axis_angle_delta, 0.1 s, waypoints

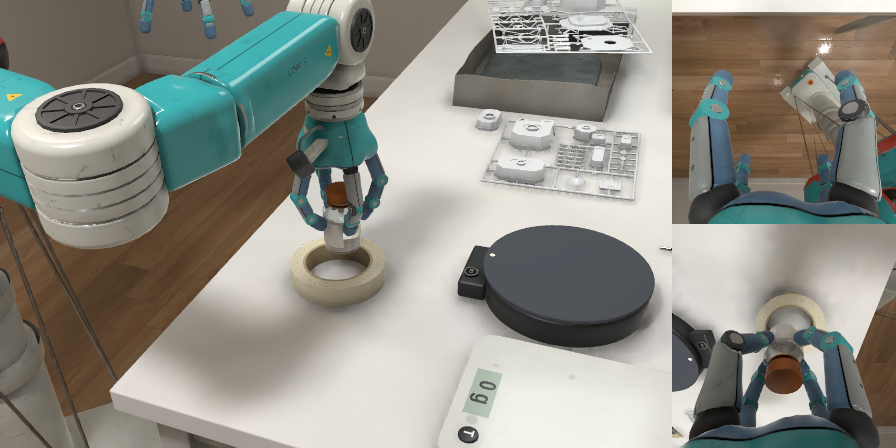R 475 -382 93, 0 0 -100, 0 100 0, 35, tips 0 -24 123, 23 0 123, 0 25 123, -25 0 123. L 419 -10 232, 0 0 -100, 0 -100 0, 126, tips 0 73 123, 73 0 123, 0 -73 123, -73 0 123. Camera 227 -1039 518, 29 80 -53, 92 -38 -5

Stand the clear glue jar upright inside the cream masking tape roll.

right position: -0.1 0.8 -1.1; rotation: 0.88 -0.23 0.41 0.1; gripper: 2.1; thumb: 0.0 1.2 -0.5; index: -1.5 0.0 -0.7; middle: 0.0 -1.7 -0.7; ring: 1.6 0.0 -0.7
left position: 0.0 0.0 0.0; rotation: -0.06 -1.00 0.03 0.1
